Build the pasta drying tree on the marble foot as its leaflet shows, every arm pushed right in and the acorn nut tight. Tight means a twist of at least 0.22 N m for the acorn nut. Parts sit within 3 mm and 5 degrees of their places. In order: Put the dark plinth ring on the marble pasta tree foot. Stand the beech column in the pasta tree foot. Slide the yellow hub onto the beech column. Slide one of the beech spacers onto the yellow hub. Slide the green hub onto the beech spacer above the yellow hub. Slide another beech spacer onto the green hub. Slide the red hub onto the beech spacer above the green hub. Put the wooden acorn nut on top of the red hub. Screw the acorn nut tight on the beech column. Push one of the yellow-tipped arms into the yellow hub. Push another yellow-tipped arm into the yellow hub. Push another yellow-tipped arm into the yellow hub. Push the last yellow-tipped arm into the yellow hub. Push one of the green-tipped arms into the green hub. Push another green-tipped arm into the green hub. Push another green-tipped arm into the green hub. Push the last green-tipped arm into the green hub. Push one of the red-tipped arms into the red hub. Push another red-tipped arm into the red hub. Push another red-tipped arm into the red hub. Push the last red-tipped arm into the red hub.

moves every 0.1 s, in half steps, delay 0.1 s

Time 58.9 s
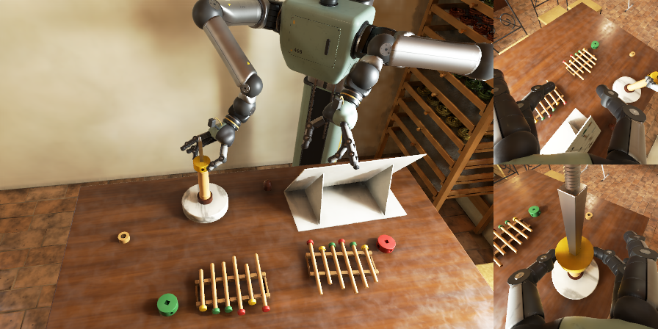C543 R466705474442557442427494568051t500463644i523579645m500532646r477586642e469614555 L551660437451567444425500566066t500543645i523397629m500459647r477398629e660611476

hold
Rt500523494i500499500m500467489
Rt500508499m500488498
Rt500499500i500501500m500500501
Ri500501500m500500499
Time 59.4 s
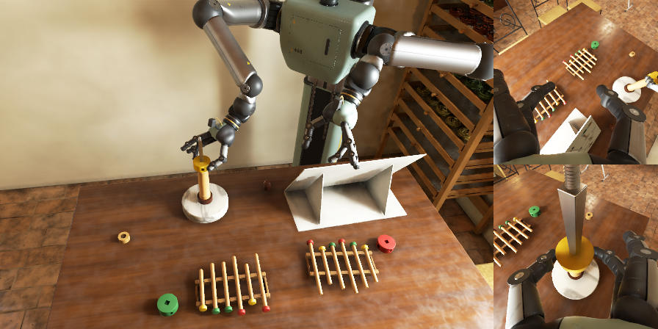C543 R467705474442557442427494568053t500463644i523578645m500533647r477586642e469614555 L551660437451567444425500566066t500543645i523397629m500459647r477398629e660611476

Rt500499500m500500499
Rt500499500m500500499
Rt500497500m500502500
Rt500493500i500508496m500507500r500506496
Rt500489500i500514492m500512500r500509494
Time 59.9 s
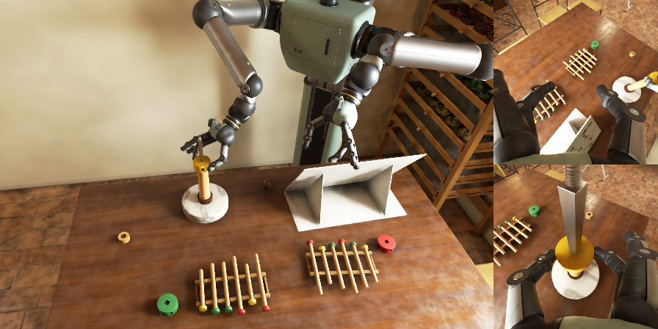C543 R467706474442557443427494568058t500460645i523579645m500535646r477586642e469614555 L551660437451567444425500566066t500543645i523397629m500459647r477398629e660611476

Rt500488500i500518489m500513500r500510493
Rt500492500i500515489r500509493
Rt500497500i500510492r500507494
Rr500507494
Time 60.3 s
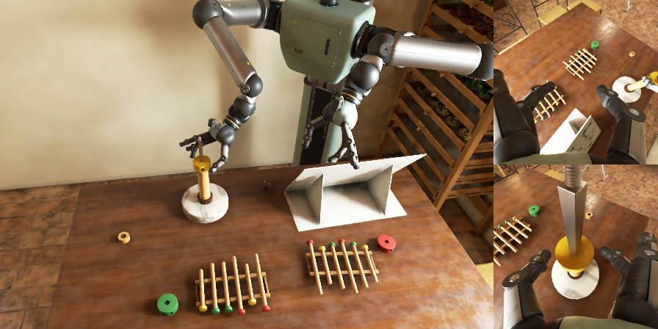C543 R467705474442557443427494568081t500449645i523598633m500548646r477596635e469614555 L551660437451567444425500566066t500543645i523397629m500459647r477398629e660611476

hold
R501498506i500507494
R514490520
R528482537i500504496r500501499e510482498
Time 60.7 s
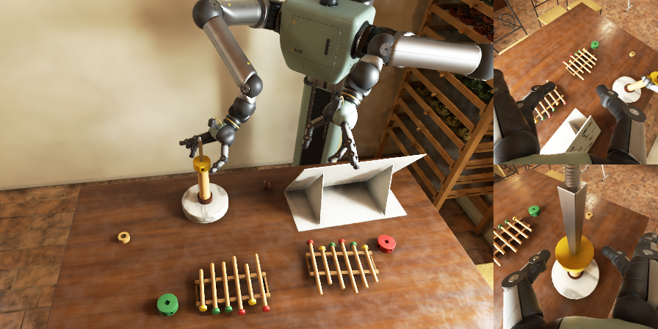C543 R467705474442557443427494568082t500450645i523600632m500549646r477602630e469613555 L551660437451567444425500566066t500543645i523397629m500459647r477398629e660611476

R536472548
R536462550e524460497
R530444539e531438504
R517424523500502500500e536420515
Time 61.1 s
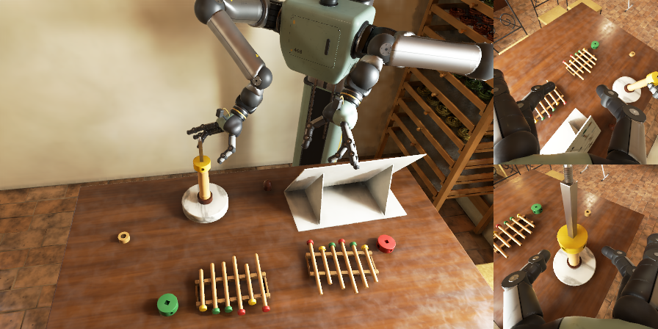C543 R474699484442557442427494568082t500450645i523602629m500549646r477602629e474603555 L551660437451567444425500566066t500543645i523397629m500459647r477398629e660611476

R507404513e529412531
R495392507502502500500e520410549
R473392499502504500500e499428559
R449404490e478456563
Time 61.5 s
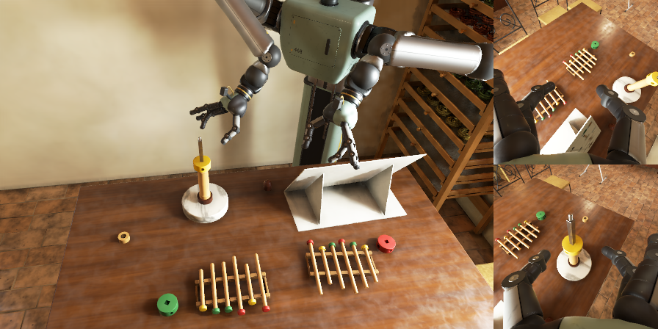C543 R475678485441557443428494569082t500450645i523602629m500549646r477603629e477585565 L551660437451567444425500566066t500543645i523397629m500459647r477398629e660611476

R420430479500502500500e460484557
R399454473e452504548
R388474471500502500500
R391490473e442544528
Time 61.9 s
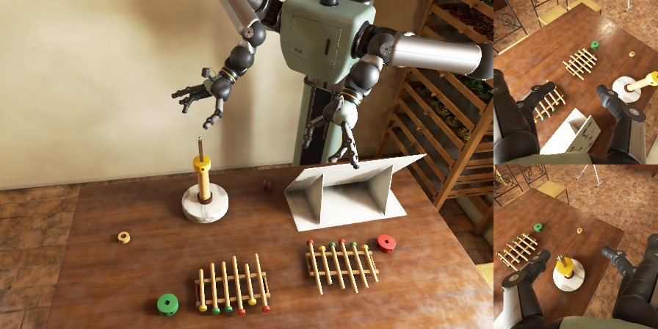C543 R457664480440558445429493570082t500450645i523602629m500549646r477603629e468584576 L551659437451567444425500566066t500543645i523397629m500459647r477398629e660611476

R393512474498502500500e444558515
R397534473498502500500e448568504
R414560476498502502500e456574492
R429584481e462582485
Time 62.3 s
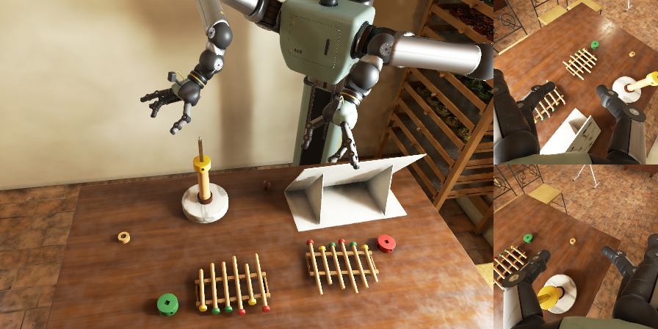C543 R434669474439558446430493571082t500450645i523602629m500549646r477603629e457597578 L551659437451567444425500566066t500543645i523397629m500459647r477398629e660611476

R446600486498502500500e474578481
R459606490e474590481
R470610494500502500500e482588479
R477616496e491584475
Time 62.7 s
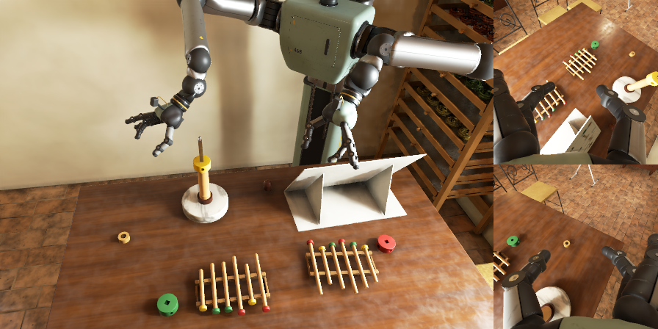C543 R423690470438558447431493572082t500450645i523602629m500549646r477603629e452615574 L551660437451567444425500566066t500543645i523397629m500459647r477398629e660611476

R485616495498502500500e493592477
R487616496e498590480
R490616500498502500500
R496612501e509586482
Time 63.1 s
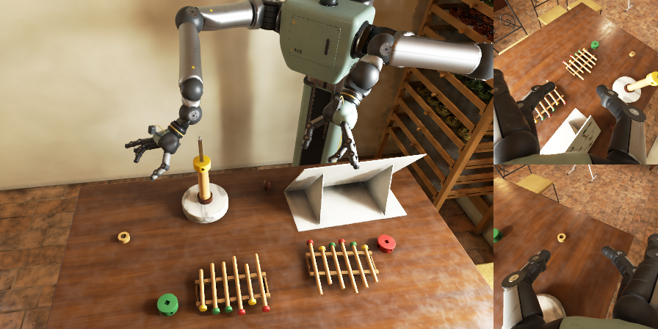C543 R418715469437558448433493574082t500450645i523602629m500549646r477603629e452632570 L551660437451567444425500566066t500543645i523397629m500459647r477398629e660611476

R500608502e515586483
R501600504500502500500e520574480
R502578502
R502556502
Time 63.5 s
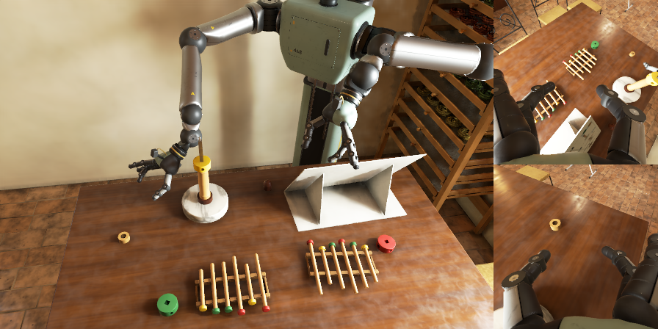C543 R417738469436558449434492575082t500450645i523602629m500549646r477603629e455648566 L551659437451567444425500566066t500543645i523397629m500459647r477398629e660611476

R502526502
R501506504
hold
hold
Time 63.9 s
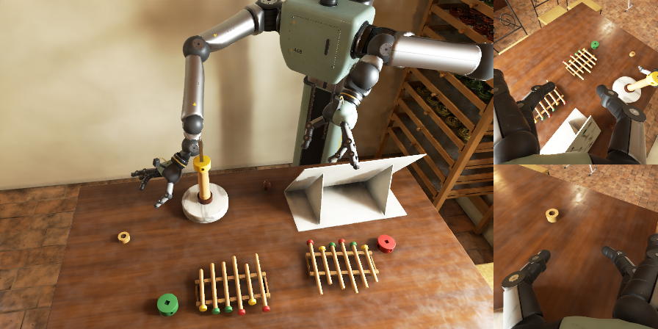C543 R417743469436558449434493575082t500450645i523602629m500549646r477603629e456650566 L551660437451567444425500566066t500543645i523397629m500459647r477398629e660611476

hold
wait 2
R500498500
hold
R502500502
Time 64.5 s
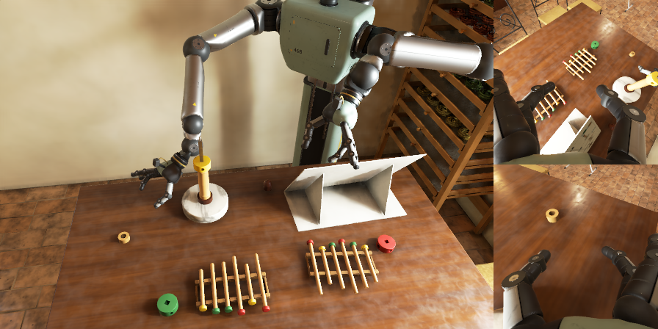C543 R417743469436558449434493575082t500450645i523602629m500549646r477603629e456650565 L551660437451567444425500566066t500543645i523397629m500459647r477398629e660611476

hold
hold
B501497502
B505488509
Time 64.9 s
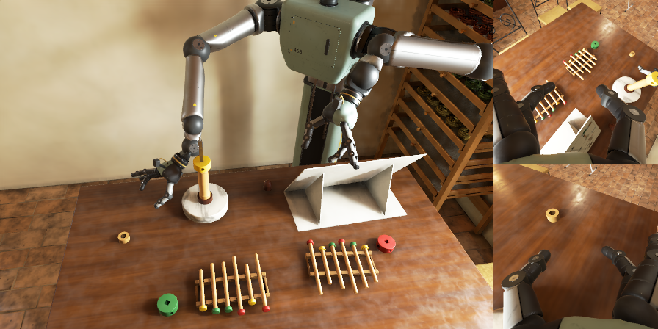C543 R418743468436558449434493574082t500450645i523602629m500549646r477603629e456650565 L551660437451567444425500566066t500543645i523397629m500459647r477398629e660611476

B510475519
B514462528
B518453535
B521446540
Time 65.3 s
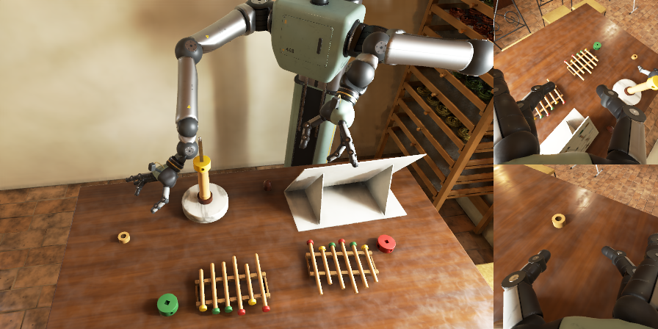C543 R413744460440558444428493569082t500450645i523602629m500549646r477603629e444651559 L548660439456567441420500560066t500543645i523397629m500459647r477398629e653611486

B523443542
B523444542
B521448540
B518456534
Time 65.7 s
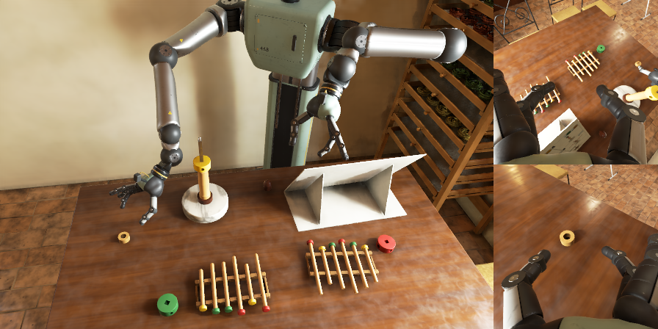C543 R406744446448558437420493560082t500450645i523602629m500549646r477603629e424650548 L543660441464567436413500549066t500543645i523397629m500459647r477398629e642611502

B514465527
R503494504 B509476518
B504489508
hold
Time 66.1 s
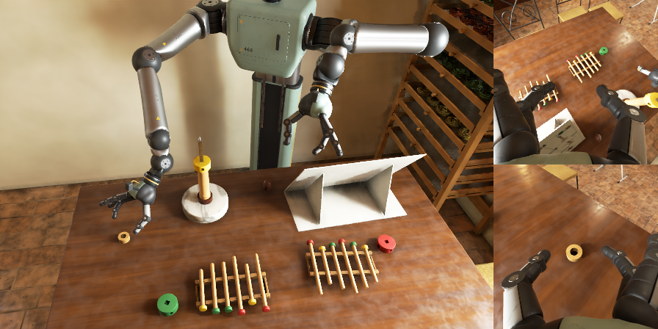C543 R403744439452558434417493555082t500450645i523602629m500549646r477603629e416650542 L540659443468567434410500544066t500543645i523397629m500459647r477398629e636611509

hold
hold
hold
hold
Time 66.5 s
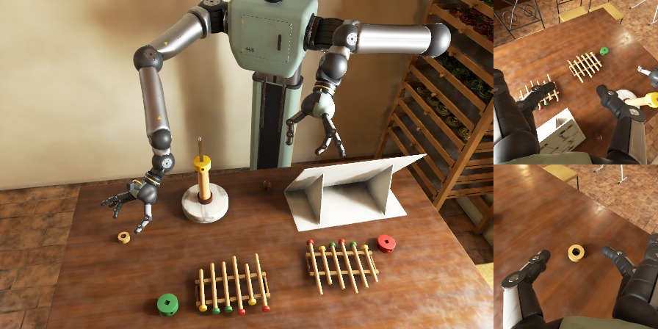C543 R404743439451558434417492555082t500450645i523602629m500549646r477603629e416650542 L542660442467567434410500544066t500543645i523397629m500459647r477398629e636611508

hold
hold
hold
R493514495t500501500m500498500e510524498
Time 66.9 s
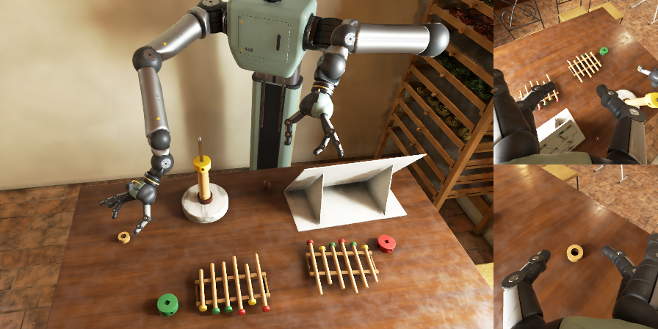C543 R404743439452558434417493555082t500450645i523602629m500549646r477603629e416650542 L541660442467567434410500544066t500543645i523397629m500459647r477398629e636611508

R485532487t500505500m500494500e518542498
R483542487t500508500m500491500e526548495
R488538490t500511500m500489500e527540495
R493536497m500489500e526538495
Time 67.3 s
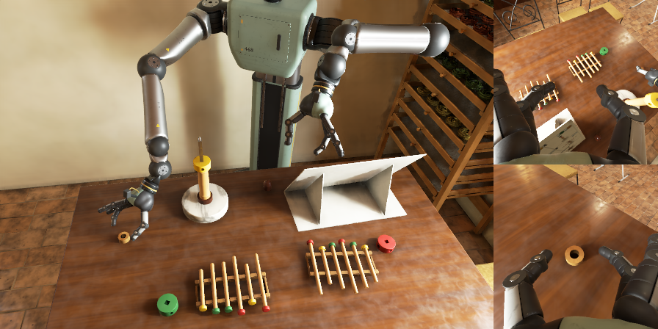C543 R401752436452558434417493555068t500456645i523602629m500541646r477603629e420659541 L541660442467567434410500544066t500543645i523397629m500459647r477398629e636611508

R496530499t500507500m500495500
R496518501m500495500
R500504502t500504500
Rt500503500i500500501m500494500r500499501
